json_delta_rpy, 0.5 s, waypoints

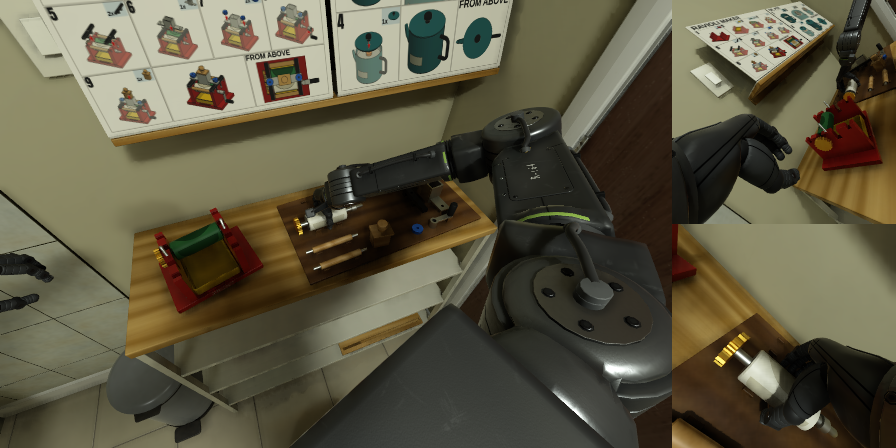R 532 -336 38, 0 0 -100, 97 -24 0, 59, tips 12 4 104, 18 75 106, 3 75 105, -10 75 102, -23 76 91. L 568 183 199, 23 -39 -89, -45 77 -45, 20, tips 12 -23 104, 18 -56 105, 3 -55 105, -10 -56 102, -23 -58 92. Base. Head -38 50. Camera 115 -48 606, 51 -40 -76, -62 -79 0

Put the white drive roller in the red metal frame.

{"right": {"position": {"x": -0.4, "y": -0.3, "z": -1.7}, "rotation": {"roll": 0.0, "pitch": -0.1, "yaw": 0.0}, "grip": 0.61, "thumb": {"thumb_x": 0.0, "thumb_y": 5.0, "thumb_z": 0.0}, "index": {"index_x": 0.0, "index_y": -4.0, "index_z": 0.0}, "middle": {"middle_x": 0.0, "middle_y": -5.0, "middle_z": 0.0}, "ring": {"ring_x": 0.0, "ring_y": -5.0, "ring_z": 0.0}, "little": {"little_x": 0.0, "little_y": -7.0, "little_z": 1.0}}, "left": {"position": {"x": -0.2, "y": 0.0, "z": 0.1}, "thumb": {"thumb_x": 0.1, "thumb_y": 0.3, "thumb_z": 0.1}, "index": {"index_x": 0.0, "index_y": -0.2, "index_z": 0.0}, "middle": {"middle_x": 0.0, "middle_y": -0.2, "middle_z": 0.1}, "ring": {"ring_x": 0.0, "ring_y": -0.8, "ring_z": 0.1}, "little": {"little_x": 0.0, "little_y": -0.7, "little_z": -0.2}}, "base": {"forward": -0.1, "left": 0.1, "turn_left": 0.0}, "head": {"pan": 0.1, "tilt": 0.0}}
